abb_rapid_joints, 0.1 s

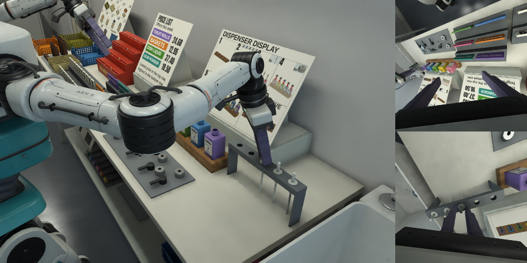R joints 96 82 -94 87 -101 83 -130, 461 -587 960, 19 -19 -96, 70 72 0, 26. L joints 91 55 -74 92 -68 74 -164, 540 174 1090, 21 -60 -77, 41 77 -48, 128. Torso joints 367. Base. Camera -177 -895 1445, 66 55 -51, 64 -77 0
T_ROB_R: MoveAbsJ [96.1,82.0,-93.6,87.1,-101.1,82.8,-130.1], vmax, fine, tool0;
T_ROB_R: g_MoveTo 25.8;
T_ROB_L: MoveAbsJ [91.3,54.8,-73.7,91.5,-67.5,74.1,-163.6], vmax, fine, tool0;
T_ROB_L: g_MoveTo 128.0;
Set_torso [366.6];
Set_base [0.0,0.0,0.0];

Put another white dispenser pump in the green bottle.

T_ROB_R: g_MoveTo 0.0;
Set_base [-0.1,0.1,0.0];
